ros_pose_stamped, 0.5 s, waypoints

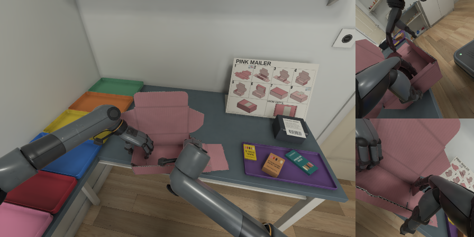R 525 30 851, 12 0 -99, 99 2 12, 96, tips 17 -15 121, 29 109 122, 6 109 123, -18 110 120. L 539 235 821, 0 0 -100, -7 100 0, 39, tips 16 -19 123, 26 -74 125, 6 -74 125, -15 -74 121. Base. Head 9 41. Camera 133 12 1403, 74 11 -66, 15 -99 0
right_pose: {position: {x: 0.5252, y: 0.0298, z: 0.8514}, orientation: {x: 0.700, y: 0.712, z: 0.041, w: 0.044}}
right_gripper: {position: 0.0960}
right_thumb: {thumb_x: 0.0173, thumb_y: -0.0151, thumb_z: 0.1205}
right_index: {index_x: 0.0293, index_y: 0.1086, index_z: 0.1222}
right_middle: {middle_x: 0.0056, middle_y: 0.1094, middle_z: 0.1231}
right_ring: {ring_x: -0.0183, ring_y: 0.1100, ring_z: 0.1198}
left_pose: {position: {x: 0.5394, y: 0.2352, z: 0.8210}, orientation: {x: -0.035, y: 0.999, z: -0.002, w: 0.001}}
left_gripper: {position: 0.0388}
left_thumb: {thumb_x: 0.0163, thumb_y: -0.0190, thumb_z: 0.1232}
left_index: {index_x: 0.0260, index_y: -0.0743, index_z: 0.1249}
left_middle: {middle_x: 0.0056, middle_y: -0.0744, middle_z: 0.1247}
left_ring: {ring_x: -0.0150, ring_y: -0.0741, ring_z: 0.1212}
base: {forward: 0.0000, left: 0.0000, turn_left: 0.000}
head: {pan: 0.150, tilt: 0.720}

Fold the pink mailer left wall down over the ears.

right_pose: {position: {x: 0.5127, y: 0.0514, z: 0.8512}, orientation: {x: 0.659, y: 0.752, z: 0.018, w: 0.019}}
right_thumb: {thumb_x: 0.0171, thumb_y: -0.0158, thumb_z: 0.1200}
right_index: {index_x: 0.0293, index_y: 0.1085, index_z: 0.1222}
right_middle: {middle_x: 0.0056, middle_y: 0.1092, middle_z: 0.1233}
right_ring: {ring_x: -0.0182, ring_y: 0.1101, ring_z: 0.1197}
left_pose: {position: {x: 0.5421, y: 0.2355, z: 0.8204}, orientation: {x: -0.090, y: 0.996, z: 0.001, w: 0.000}}
left_gripper: {position: 0.0346}
left_thumb: {thumb_x: 0.0156, thumb_y: -0.0221, thumb_z: 0.1233}
left_index: {index_x: 0.0260, index_y: -0.0721, index_z: 0.1248}
left_middle: {middle_x: 0.0056, middle_y: -0.0739, middle_z: 0.1248}
left_ring: {ring_x: -0.0147, ring_y: -0.0742, ring_z: 0.1212}
head: {pan: 0.151, tilt: 0.720}
